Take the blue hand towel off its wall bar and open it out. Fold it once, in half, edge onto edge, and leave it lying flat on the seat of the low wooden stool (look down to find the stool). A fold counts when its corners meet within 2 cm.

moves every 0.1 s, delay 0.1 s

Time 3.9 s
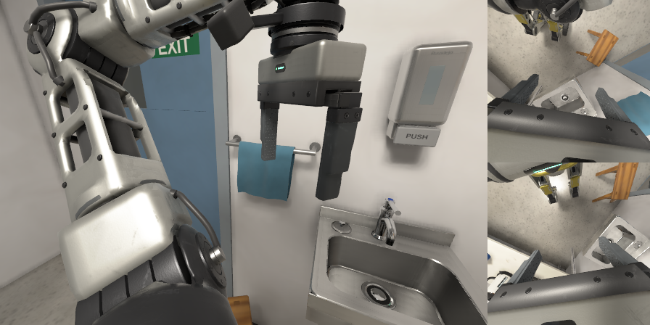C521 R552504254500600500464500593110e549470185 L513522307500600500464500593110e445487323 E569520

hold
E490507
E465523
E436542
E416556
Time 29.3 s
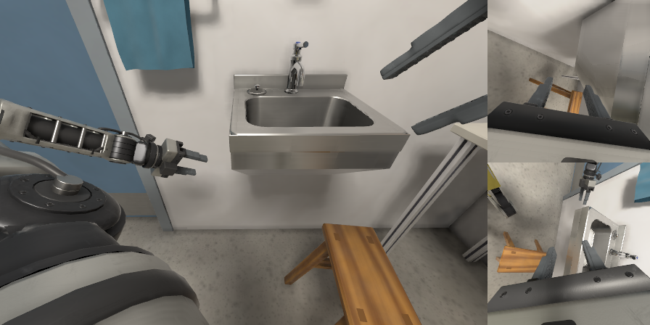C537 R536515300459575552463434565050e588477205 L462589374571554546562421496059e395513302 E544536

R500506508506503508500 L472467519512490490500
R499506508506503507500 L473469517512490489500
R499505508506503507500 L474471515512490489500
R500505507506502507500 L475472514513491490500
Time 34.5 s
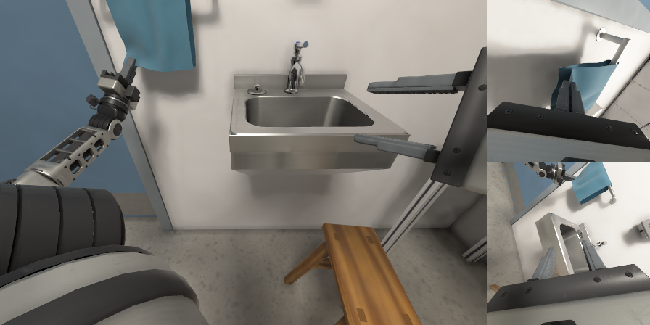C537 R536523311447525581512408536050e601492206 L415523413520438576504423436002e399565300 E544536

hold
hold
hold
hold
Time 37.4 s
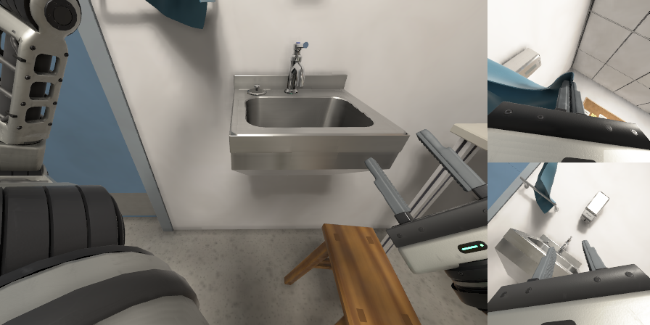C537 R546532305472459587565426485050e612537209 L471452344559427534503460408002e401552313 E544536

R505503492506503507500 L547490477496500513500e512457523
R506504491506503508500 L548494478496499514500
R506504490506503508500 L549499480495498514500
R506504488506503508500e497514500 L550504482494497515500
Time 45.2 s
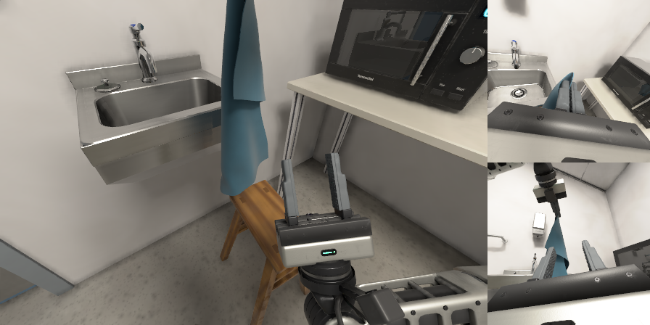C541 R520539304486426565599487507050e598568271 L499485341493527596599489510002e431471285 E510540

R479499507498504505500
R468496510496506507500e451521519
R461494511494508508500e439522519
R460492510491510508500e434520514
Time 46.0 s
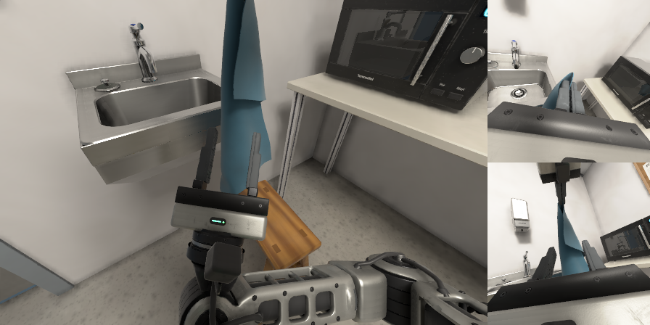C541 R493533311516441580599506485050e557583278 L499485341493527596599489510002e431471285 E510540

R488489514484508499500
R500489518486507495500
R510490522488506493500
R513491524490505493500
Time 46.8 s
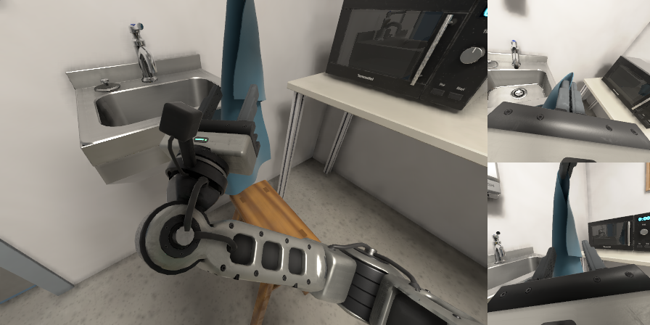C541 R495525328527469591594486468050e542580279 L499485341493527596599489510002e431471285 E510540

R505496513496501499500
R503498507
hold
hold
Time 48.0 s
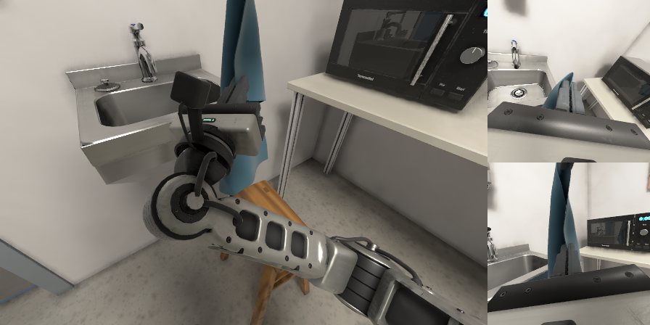C541 R497524333528473592593483467002e542579281 L499485341493527596599489510002e431471285 E510540

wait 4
R506501503503498497500 L498502501499497497500
R513502506506494494500 L495504502499495494500
R519503508508491492500 L495506502499494492500
R520503508509489490500 L493508502498492490500
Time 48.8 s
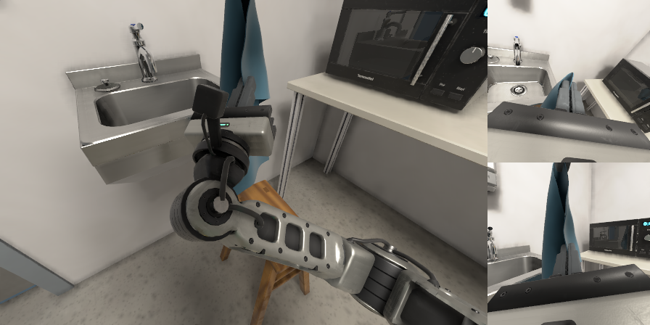C541 R501525335520466592594479472002e549580281 L498486342491529595597483515002e431471286 E510540

R521504508508488488500 L494509502498491488500
R520503507507488487500e561489492 L495509502498491487500
R519502506506488487500e558484490 L497510501498492487500
R518502506505488487500e555481486 L498511500498492487500e504501502
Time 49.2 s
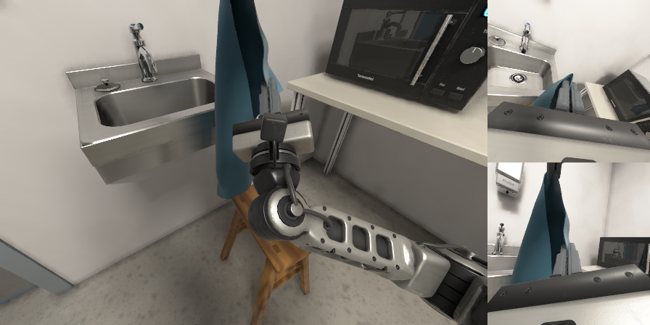C541 R509526338497453588592465485002e574578278 L496490343484534593590467527002e432473288 E510540

R520502507504488486500e553477483 L499511500499492487500
R522502507502488486500e551474479 L500511499499491486500
R523502505501488485500e548470476 L501514498498491485500
R523501503499489485500e543469474 L502514497497492485500
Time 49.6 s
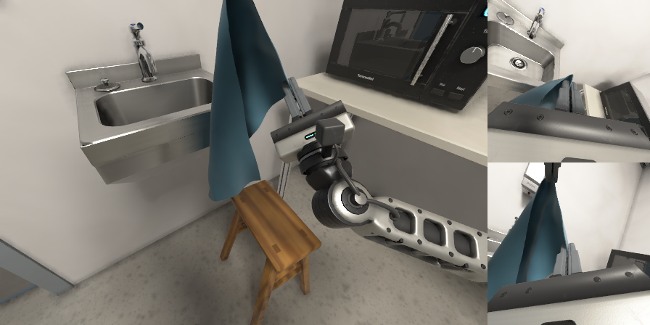C541 R519527341471453583585447499002e598569271 L495495342480539590577450539002e434474289 E510540

R521501503498489485500 L503515497497493485500
R517500503497489485500 L504515497497493485500
R515501503496489485500 L504514496497493486500
R514501502495489485500 L505514495497493486500e502500500
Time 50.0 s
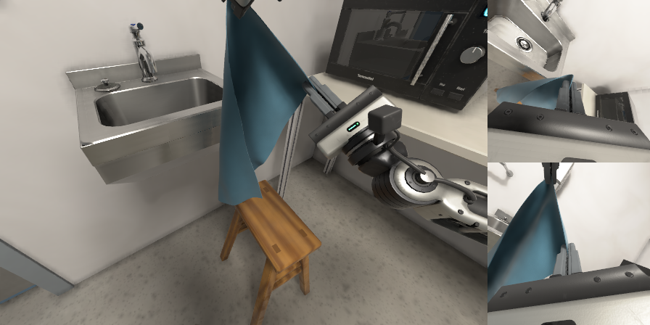C541 R527527342448464578570430514002e614556260 L497501341480548586559436549002e435476292 E510540

R514502500494489485500 L506515495497494486500e502496496
R515502498493489485500 L506515494496494486500e502498499
R517503496493490486500 L508517491495493486500e504502503
R518504494492490486500 L511519488495493486500
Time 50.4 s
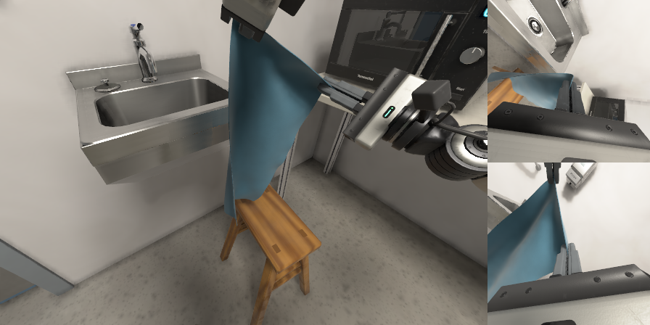C541 R534528342431485570549418531002e621545252 L499508338483556581539428558002e436476292 E510540

R519505492492490486500 L513519486495493487500
R520505490491490486500 L514520484495493487500
R521504487491490487500 L515520481495493487500
R521503486490490486500 L514519480494492487500
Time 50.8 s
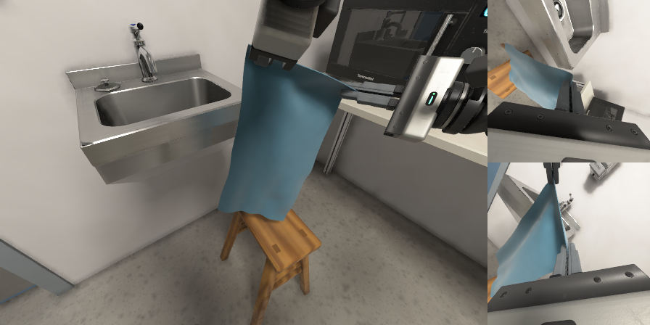C541 R543530338420508560526416547002e624537246 L505517332487565575518427566002e440478295 E510540

R519503486490490486500 L514519479494492488500
R517504487490491486500 L514518478494491489500
R514505488489492487500 L516517476494491491500
R512505488489492487500 L516516475494492492500e518499498
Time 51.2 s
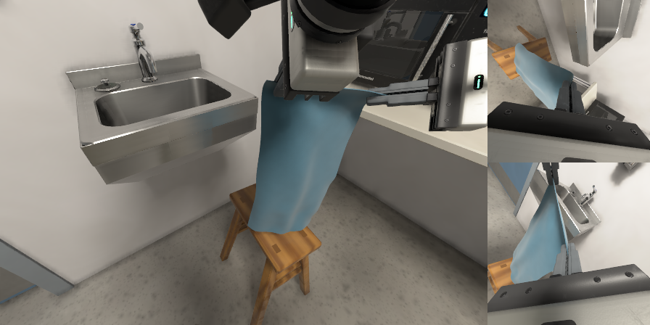C541 R551531332417533545502421561002e625532244 L512525322490573568497432573002e445479297 E510540

R510505489489492489500 L515514475495493493500
R508504489490493490500 L514512476495493494500
R508504489491494490500 L513512478495493495500
R508503489491495491500 L512511479495494495500
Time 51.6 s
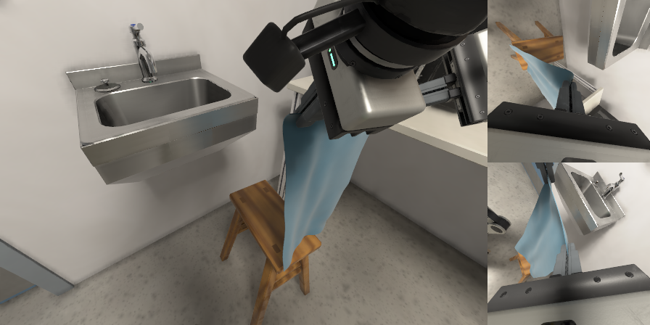C541 R555533327420552530483433572002e624529247 L518531312490579561482439577002e453479296 E510540

R507502490492496492500 L510509481496495496500
R505502492494497494500 L508507485497496497500
R503501495497498497500 L504504492
L501501498499499499500
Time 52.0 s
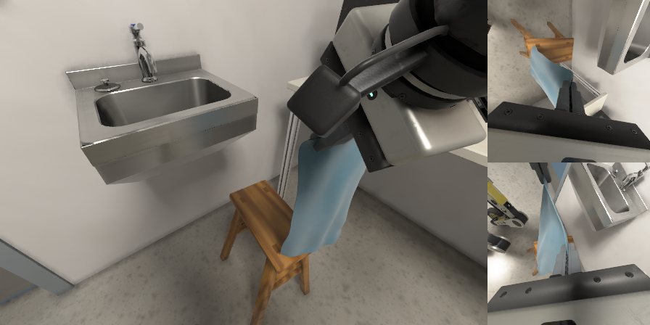C541 R558534323425563520472443577002e623526250 L522534304490582556473444578002e459480295 E510540

hold
hold
hold
hold
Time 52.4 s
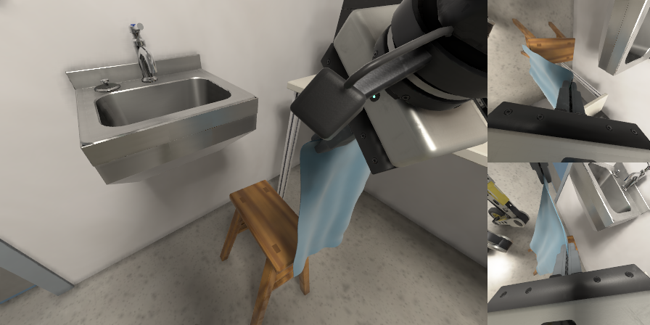C541 R558534323425563519472443577002e623526250 L523535304490583555473444578002e460480295 E510540

hold
hold
hold
hold
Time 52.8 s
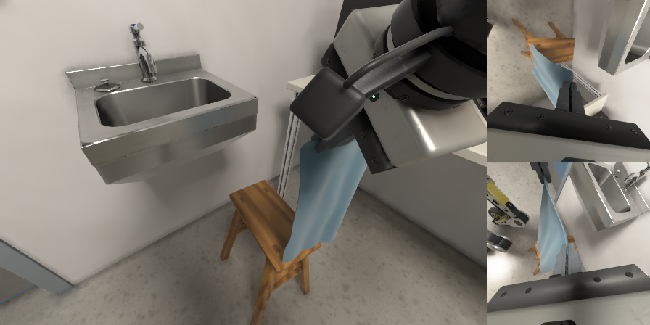C541 R558534323425563519472443577002e623526250 L522535304490583555473444578002e459480295 E510540

hold
hold
hold
hold
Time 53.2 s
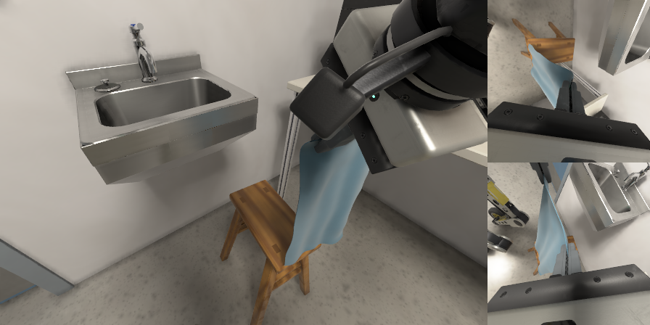C541 R558534323425563519472443577002e623526250 L522534304490583555473444578002e459480295 E510540

hold
hold
hold
hold
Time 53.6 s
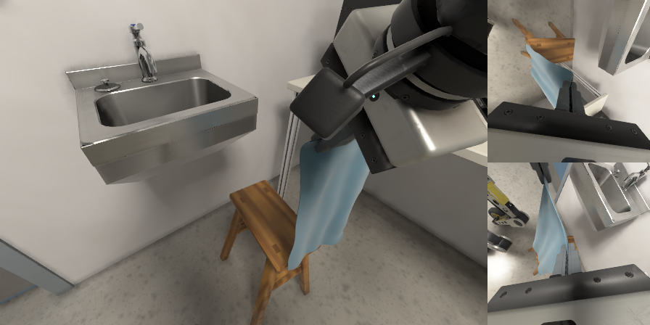C541 R558534323425563519472443577002e623526250 L522534304490583555473444578002e459480295 E510540

hold
hold
hold
hold
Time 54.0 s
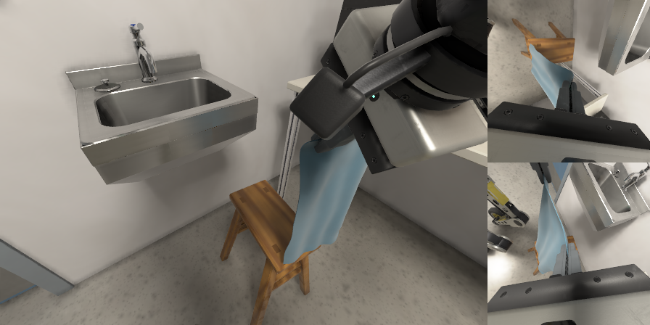C541 R558534323425563519472443577002e623526250 L522534304490583555473444578002e459480295 E510540

hold
hold
hold
hold
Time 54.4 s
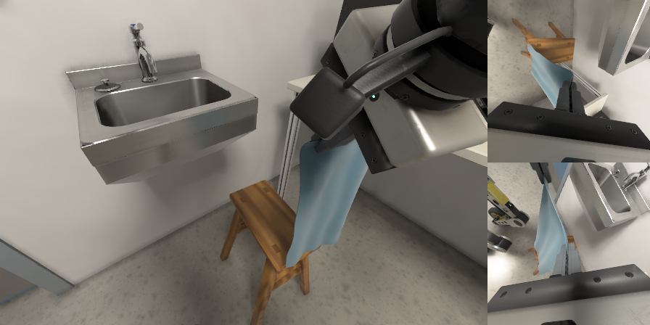C541 R558534323425563519472443577002e623526250 L522534304490583555473444578002e459480295 E510540

hold
hold
hold
hold
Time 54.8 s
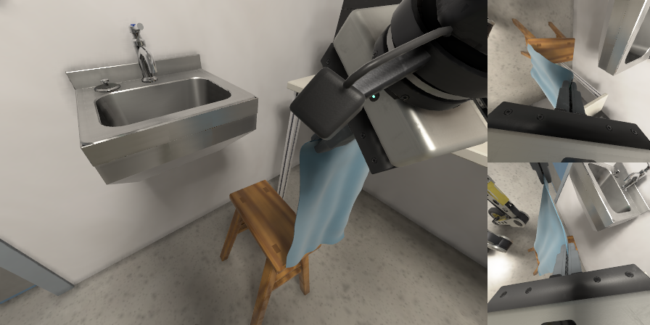C541 R558534323425563519472443577002e623526250 L522534304490583555473444578002e459480295 E510540

hold
hold
hold
hold
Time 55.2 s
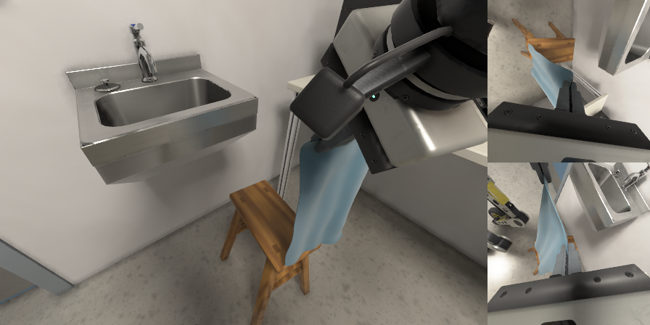C541 R558534323425563519472443577002e623526250 L522534304490583555473444578002e459480295 E510540

hold
hold
R501501500499499499500 L500500500500499500500
R501503501 L500500500499498500500
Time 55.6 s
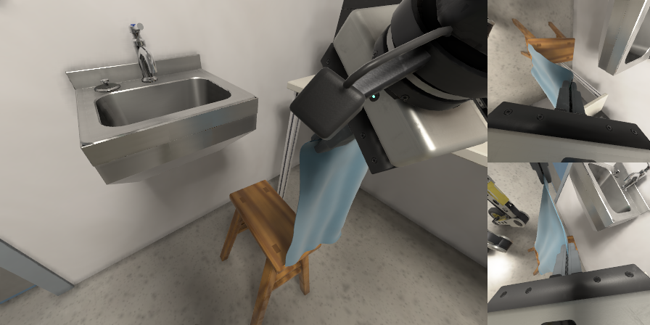C541 R558534323425563519472443577002e623526250 L522534304490583555473444578002e459480295 E510540

R500504501500498498500 L500499500499497499500
R500505501500497498500 L499499500498497498500
R500505500500497498500 L499499500498497498500
R500506500500498497500 L499500501498497499500
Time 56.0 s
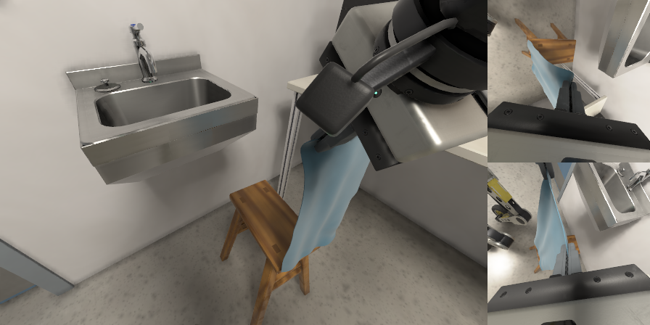C541 R558536324426565516468444576002e622526251 L522534304490584553469446578002e459480295 E510540

R500505500500498497500 L500500500499497499500
R500503501 L500500500499498499500
hold
R500501500 L500500500500499500500
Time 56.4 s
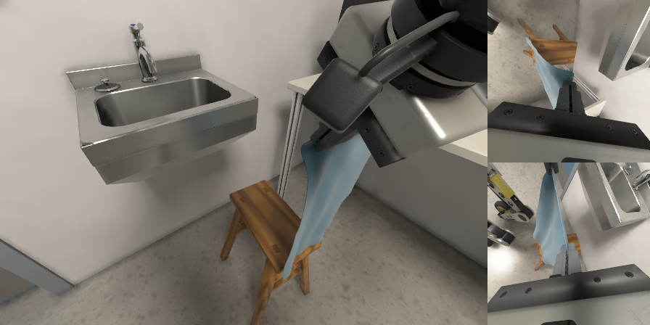C541 R558537324427567515464445575002e622526252 L522534304489585551466448578002e459481296 E510540

hold
hold
hold
hold
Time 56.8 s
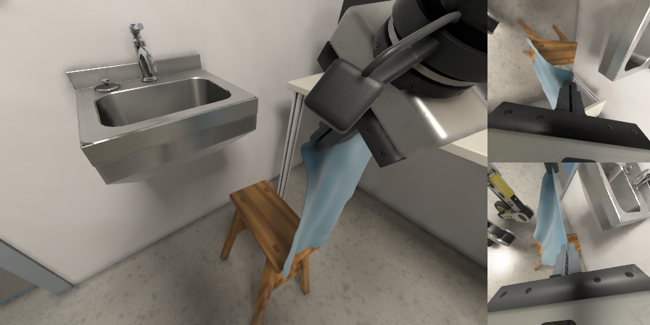C541 R558538324427567515464445575002e622526252 L522534304488585552465448578002e460481296 E510540

hold
hold
hold
hold
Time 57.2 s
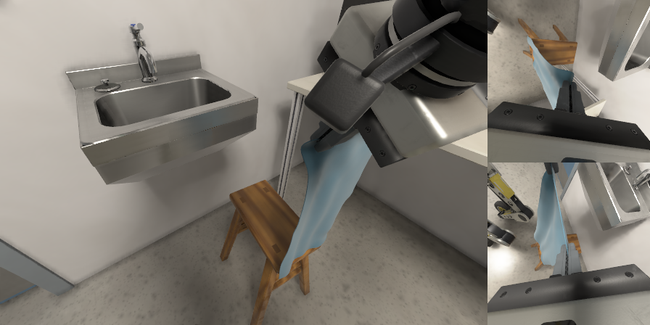C541 R558538324427567515464445575002e622526252 L522534304488585552465448578002e460481296 E510540

hold
hold
hold
hold
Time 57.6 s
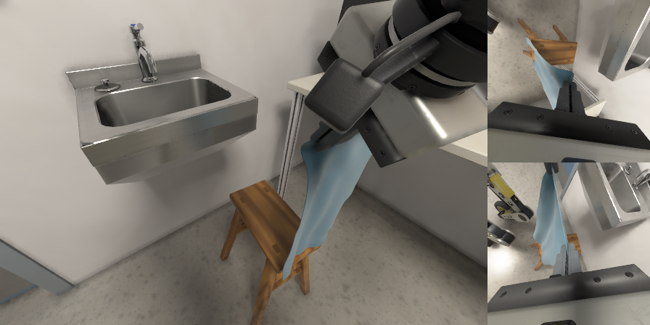C541 R558538324427567515464445575002e622526252 L522534304488585552465448578002e460481295 E510540

hold
hold
hold
hold
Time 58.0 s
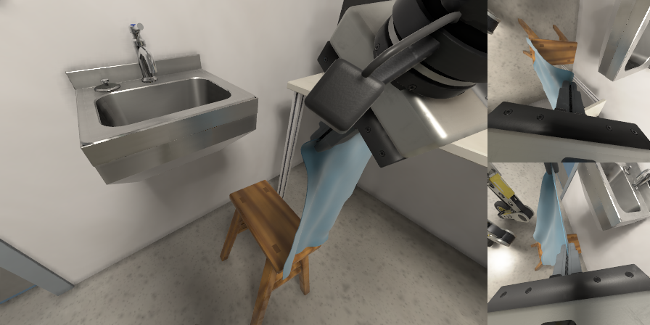C541 R558538324427567515464445575002e622526252 L522534304488585552465448578002e460481296 E510540

hold
hold
hold
hold
R497502504500499500500 L496502504500499500500
